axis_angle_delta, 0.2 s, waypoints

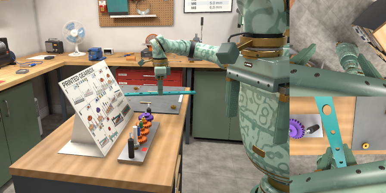R 362 -406 137, -1 0 -100, -34 -94 0, 30. L 486 305 295, 0 0 -100, 0 -100 0, 110. Base. Camera 812 644 490, -32 -89 -31, -94 34 -3

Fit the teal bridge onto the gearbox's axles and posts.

right position: 3.6 4.0 0.0; rotation: 0.00 -0.02 1.00 17.0; gripper: 1.9
left position: 0.0 0.0 0.0; rotation: -0.93 0.30 0.22 0.1
base: 0.0 0.1 0.0
